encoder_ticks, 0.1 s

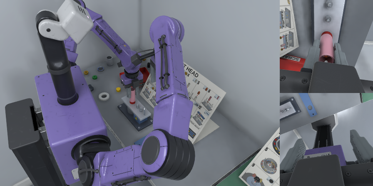R joints 152 37 75 103 9 -129 112, 341 -110 444, 0 0 -100, 0 -100 0, 94. L joints 144 52 35 136 -51 -76 0, 358 199 136, 0 0 -100, -100 -7 0, 28. Torso joints 823. Base. Camera 24 -636 1014, 29 65 -70, 91 -41 0
3779,2465,2903,3221,2150,585,3321,94,3690,2635,2452,3594,1470,1186,2049,28,823,0,0,2048

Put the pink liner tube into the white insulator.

3779,2464,2903,3221,2151,585,3321,94,3682,2634,2452,3595,1459,1190,2053,1,823,0,0,2048
